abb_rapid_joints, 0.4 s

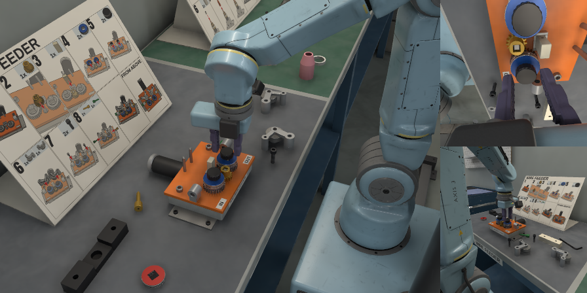R joints -8 -4 19 124 -18 70 -92, 335 145 91, 0 0 -100, 99 15 0, 32. Torso joints 356. Camera 63 773 698, 33 -68 -66, -91 -41 -3
MoveAbsJ [-7.5,-3.9,19.1,124.1,-17.6,70.1,-92.2], vmax, fine, tool0;
g_MoveTo 31.5;
Set_torso [355.7];

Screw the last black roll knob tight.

MoveAbsJ [-8.3,-3.4,17.5,124.9,-17.1,68.2,-110.8], vmax, fine, tool0;
g_MoveTo 15.5;
